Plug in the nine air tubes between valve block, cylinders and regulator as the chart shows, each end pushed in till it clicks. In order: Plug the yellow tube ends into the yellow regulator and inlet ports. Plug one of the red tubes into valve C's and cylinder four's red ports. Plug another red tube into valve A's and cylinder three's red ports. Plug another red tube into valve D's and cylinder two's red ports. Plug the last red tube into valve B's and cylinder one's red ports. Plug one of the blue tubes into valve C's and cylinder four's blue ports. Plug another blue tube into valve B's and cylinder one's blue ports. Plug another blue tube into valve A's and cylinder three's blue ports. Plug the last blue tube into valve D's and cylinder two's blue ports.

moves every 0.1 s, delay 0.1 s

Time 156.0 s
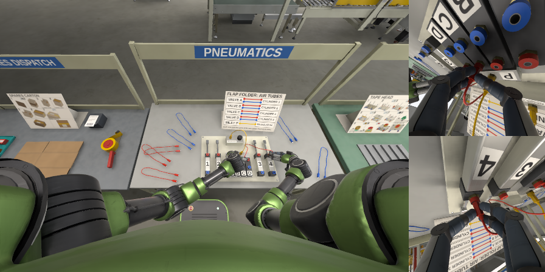C560 R616713342456568559411474463003t500492644i512513647m488510646e559655250 L563713332561575524432535565001t500504641i512489647m488483646e469651262 E500560

R498506500t500507496i500490495m500494497 L498508501t500499499i500509496m500512497
R498505500t500495500i500500498m500504500 L497507501t500509502i500498498m500502499
R500503498t500487501i500507499m500511500 L496506500t500517504i500490500m500496500
R505497491t500486502i500508500m500512501 L489498497t500517504i500489500m500495500
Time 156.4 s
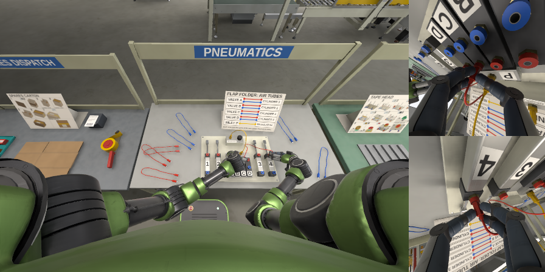C560 R615713341456568558411474463006t500490644i512514646m488511645e558655249 L562713332561576524432535565005t500508642i512489646m488483646e469651262 E500560

R511487482t500488502i500508501m500512502 L480488492i500489501m500496501
R518471471501503498500t500495501i500504501m500507501 L468473487502499499500t500505501i500492501m500498501
R518459464502504495500t500499500i500501500 L457461484504499496500t500501500i500498500
R500448466502502492500m500499500 L445456487506497493500i500501500m500502500
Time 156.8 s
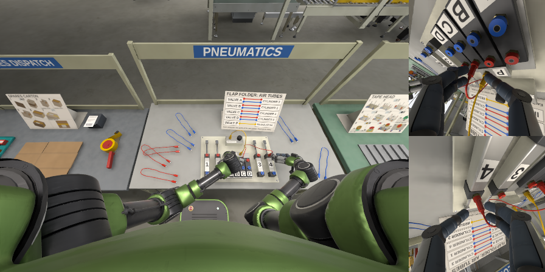C560 R619708333458569559410475465029t500477646i512522647m488524647e556655246 L554708328560576525431534564029t500523645i512477647m488477647e462653257 E500560

R478442476500498490500 L436457493507496493500
R456444491498492491500m500497500 L430461501507494494500
R444449502496487492500 L428465506506492495500
R436455509495483493500 L428469510506490496500
